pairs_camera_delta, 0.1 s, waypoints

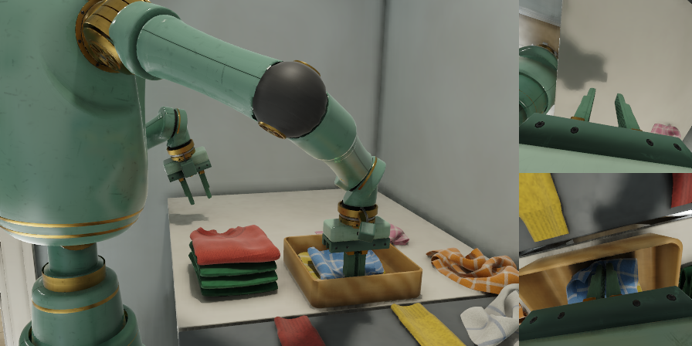R 172 203 866, -1 97 24, -98 4 -21, 5. L -157 61 1233, 28 88 39, 93 -35 12, 36. Base. Camera 1222, 1 -97 -24

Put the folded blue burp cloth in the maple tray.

R: position x=-1 y=+3 z=+1 rotation rx=+0.0 ry=+0.6 rz=-0.1 grip=+2 | L: position x=+0 y=+0 z=+0 | base forward=+0 left=+0 turn_left=+0.0
